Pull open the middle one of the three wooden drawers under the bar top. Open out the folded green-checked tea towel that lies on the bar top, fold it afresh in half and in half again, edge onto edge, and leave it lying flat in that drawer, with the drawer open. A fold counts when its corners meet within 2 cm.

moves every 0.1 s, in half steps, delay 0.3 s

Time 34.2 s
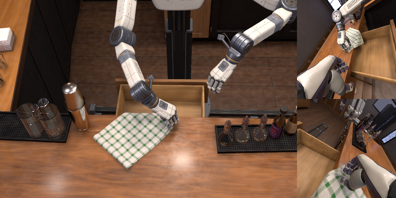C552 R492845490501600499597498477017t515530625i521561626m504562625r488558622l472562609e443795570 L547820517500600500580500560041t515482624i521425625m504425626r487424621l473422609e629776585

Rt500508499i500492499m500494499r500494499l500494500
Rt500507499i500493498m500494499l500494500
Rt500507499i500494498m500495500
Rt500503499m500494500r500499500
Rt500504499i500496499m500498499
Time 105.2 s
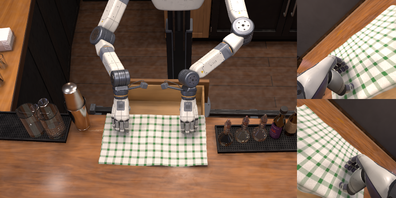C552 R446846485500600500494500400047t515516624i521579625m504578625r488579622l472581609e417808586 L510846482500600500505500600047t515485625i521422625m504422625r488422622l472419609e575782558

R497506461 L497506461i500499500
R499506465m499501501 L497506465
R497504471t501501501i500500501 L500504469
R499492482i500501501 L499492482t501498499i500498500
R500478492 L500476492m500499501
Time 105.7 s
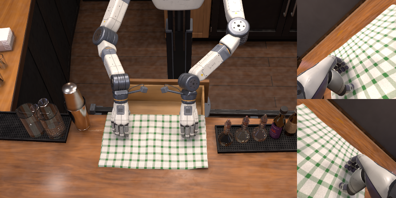C552 R446846479500600500495500400048t515515624i521578625m504578625r488579622l472581609e422805581 L510846475500600500506500600048t515486625i521423625m504422625r488422622l472419609e568782558

R501458504 L502456502
R505446517498500502500m501500500e475488505 L507446516498500500500i500501500
R513446539494500501500 L513448539494500501500t500501501i500501500m500501500
R519456559492500500500t499500499 L521456559492500500500e584474506
R524472568492500500500 L524470568492500500500
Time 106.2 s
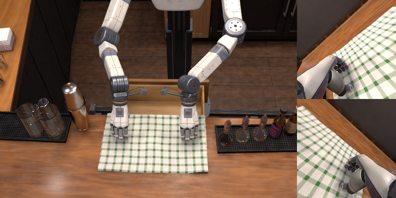C552 R446842476500600500495500400048t515516625i521579626m503579626r488579622l472581609e423803579 L510842472500600500505500600047t515484624i521421625m504421626r488422622l472419609e568780558

R524482566492500500500 L524484566492500500500
R522492557492500500500 L521494559492500500500
R515498548494500499500 L517498550494500501500
R509500528 L509500528
L502500511
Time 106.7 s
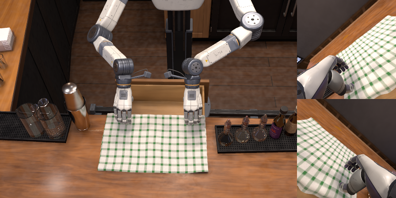C552 R451832491499600492494492401048t515516624i521579626m504579626r488579622l472581609e411808590 L515832487500600491505509599048t515485625i521422625m504422626r488422622l472419609e589776560

R500502500500500500500
R500502498
hold
hold
hold
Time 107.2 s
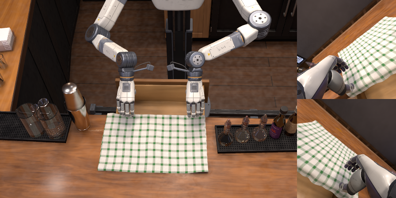C552 R453831496500599489494489401048t515516624i521579626m504579626r488579622l472581609e410809592 L517831493499599489505511599048t515485625i521422625m504422626r488422622l472419609e593776561

hold
R504502509494500501500t500502500i500497499m500498499r500498500l500498500 L500512480506500499500
R510502520488498500500t501505500i500496499 L502526460512500500500
R515502529484498501500t500500501i500499500m500499500 L501538453515500499500
R518502534482498501500t501508499i500496500m500498500 L499546455513500498500e457508492
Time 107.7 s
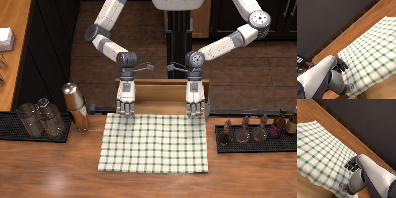C552 R453831496499599489494489401048t515516624i521579626m504579626r488579622l472581609e409810593 L517831492499599490505510599048t515485625i521422625m504422626r488422622l472419609e591776561

R521504537480498500500t500499500i500501500m500499500 L498544467
R523504537478498500500 L500536480502500500500
R527504538478498500500i500502500 L502528492
R530504536480498500500 L501520496
R532506535479498502500 L500518498
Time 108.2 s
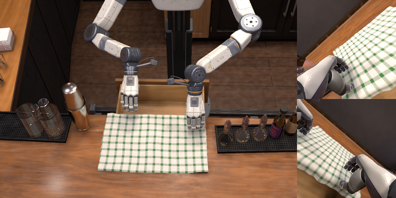C552 R457832503499597475496475403039t516521624i521574625m504576625r488577622l472579609e406815600 L517841483500600500506500600048t515485625i521422625m504422626r488422622l472419609e583778559

R532508533477496502500 L499516496
R535508529478496500500 L500508492
R538508526478498500500e513526527 L500506490m500499500
R545510519480498500500 L499506484m500498500
R551514512480496500500 L499506482t500498499i500499500
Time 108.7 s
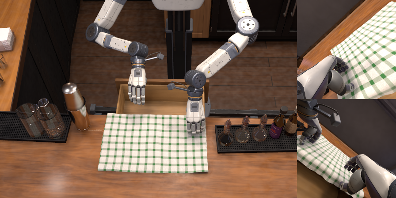C552 R466833512499589454499454411043t515518624i521576625m504576625r488577622l472579609e407823612 L517846481500600500506500600048t515486625i521422625m504423625r488422622l472419609e580782559

R557514509478496500500 L501506486
R559516509480498500500 L501504494
R562518508482498499500 L502492498m500498500
R562518504482498499500e547526511 L502476500
R562518504484498499500e548524507 L507452503500504500500
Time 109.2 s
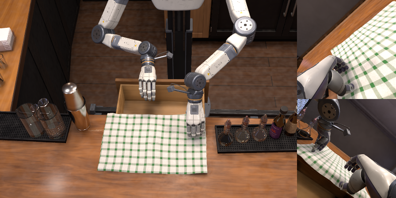C552 R478835516501578437501437422043t515518624i521576625m504576625r488577622l472579609e415832617 L516846478500600500506500600047t515485624i521423625m504422625r488422622l472419609e578782559

R562518504486498499500e548522505 L514436511500510500500m500501500
R560518504486498499500e550520504 L532432523500520500500t500501500
R562518504486498499500e552518504 L547434533500528500500
R563518502488500500500e551514500 L558446538500532500500
R564518498490500500500 L560454538502534500500
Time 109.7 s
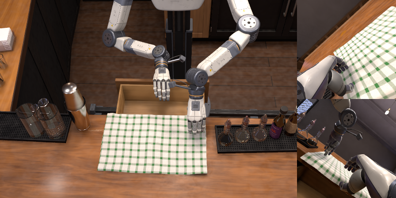C552 R493839517502569428501428431043t515518624i521576625m504576625r488577622l472579609e426837618 L518838479500600500509500600048t515484624i521422625m504421625r488422622l472419609e582778559

R561518491492500500500 L562460536502536500500
R559520489492498500500 L564462537502536500500
R558518485492498498500 L568466538500536500500
R558518483494500499500 L572470536500536500500e569486544
R555518480494500499500 L575476535502534500500e564488547
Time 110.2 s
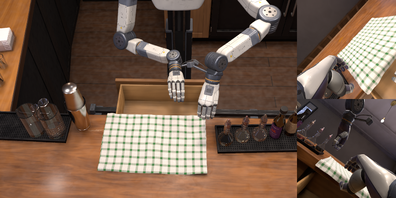C552 R511844516502561421502421439043t515518624i521576625m504576625r488577622l472579609e442841617 L534823489500600500539500592048t515485624i521422625m504422625r488422622l472419609e608770567

R551518479 L572480530502530500500e556492546
R545516480498500502500 L564486527502528500500
R536512482 L553492522502524500500
R520506490498500500500 L532496514
R507504497 L511500504500504500500
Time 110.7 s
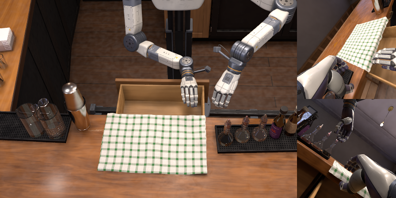C552 R525848511503557418502418443043t515518624i521576625m504576625r488577622l472579609e455840612 L552816498500600499565500576048t515485624i521422625m504422625r488422622l472419609e624768578

hold
hold
hold
hold
hold
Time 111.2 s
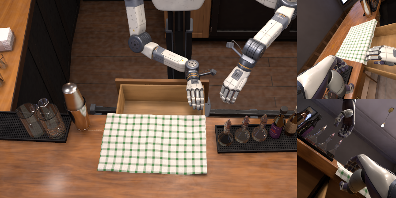C552 R529849509503556417502417444043t515518624i521576625m504576625r488577622l472579609e458839610 L558815500500600500571500570048t515485624i521422625m504422625r488422622l472419609e626769581

L502502500
hold
hold
hold
hold
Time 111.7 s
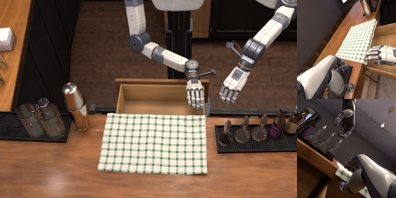C552 R529849509503556417502417444043t515518624i521576625m504576625r488577622l472579609e458839610 L558816500500600500571500571048t515485624i521422625m504422625r488422622l472419609e626769581

R503506484e501482476
R506514467e504472456
R503514452e506466446
R501512451e506470450
R498504459e504472458
R497500471e504478470
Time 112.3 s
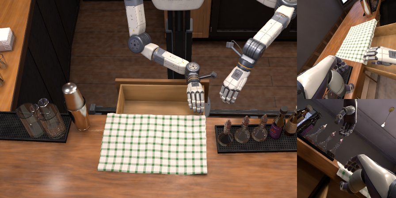C552 R529851504503556417502417444043t515518624i521576625m504576625r488577622l472579609e459836606 L558815500500600500571500571048t515485624i521422625m504422625r488422622l472419609e626768581

R499494484e500484480 L500498502
R500492492e497490483
R500488500e490492488
R501486506e487494491
R500482508e487494491
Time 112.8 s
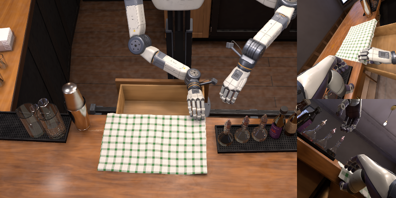C552 R529851496503556417502417444043t515518624i521576625m504576625r488577622l472579609e459829596 L558816500500600500571500571048t515485624i521422625m504422625r488422622l472419609e626768581

R500480508e487494491
R499482504e491494492
R498484498e495496493
R499488494
R501490494
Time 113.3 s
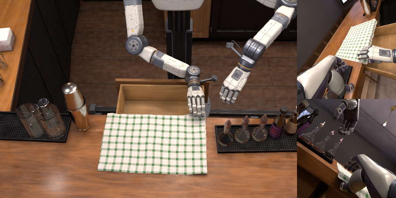C552 R529847497503556417502417444043t515518624i521576625m504576625r488577622l472579609e457828594 L558816500500600500571500571048t515485624i521422625m504422625r488422622l472419609e626768581

hold
hold
R500500500
hold
hold
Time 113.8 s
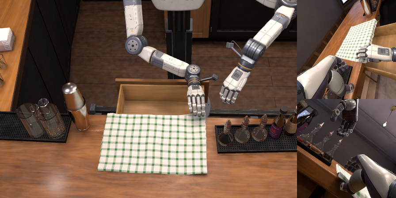C552 R529845496503556417502417444043t515518624i521576625m504576625r488577622l472579609e456827593 L558816500500600500571500571048t515485624i521422625m504422625r488422622l472419609e626768581

hold
R500502502t500505500i500495500m500496500r500494500l500495500
R499504504
R499504504i500495500m500496500r500494500l500495500
R501504504t500504500i500495500m500496500r500494500l500495500
R501504504i500495500m500496500r500494500l500495500
R499506504t500504500i500495500m500496500r500494500l501495500
R499504504t500504500i500495500m500496500r500494500l501495500
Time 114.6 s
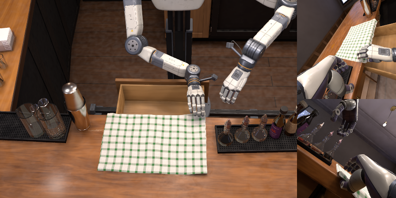C552 R529846497503556417502417444033t515523624i521570625m504571625r488570622l472573609e456828593 L558816500500600500571500571048t515485624i521422625m504422625r488422622l472419609e626768581

R499504504t500504500i500495500m500496500r500494500l500495500
R501504504t500504500i500495500m500496500r500494500l500495500
R499506504t500504500i500495500m500496500r500494500l500495500
R499506504t500504500i500495500m500496500r500494500l500495500
R499506504t500504500i500495500m500496500r500494500l500495500
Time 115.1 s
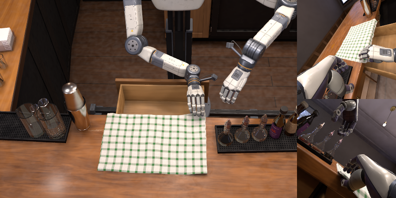C552 R529847498503556417502417444022t515528624i521563625m504565625r488561622l472565609e456828594 L558816500500600500571500571048t515485624i521422625m504422625r488422622l472419609e626768581

R501504504t500505500i500495500m500496500r500494499l500495500
R501504504t500505500i500495500m500496500r500494499l500495500
R501504504t500505500i500494500m499496500r500494500l500495500
Rt500505500i500494499m499496500l500495500
R500502502t499506499i500492498m500496500l500494500
